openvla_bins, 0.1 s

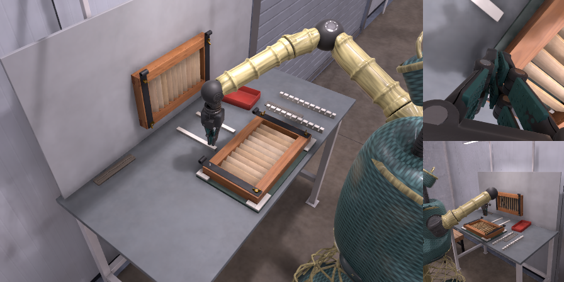R 5 -10 1478, 0 72 69, 95 21 -22, 3. Base. Camera 1127, 0 -72 -69

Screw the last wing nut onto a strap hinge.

125 141 117 128 128 127 0 128 128 128
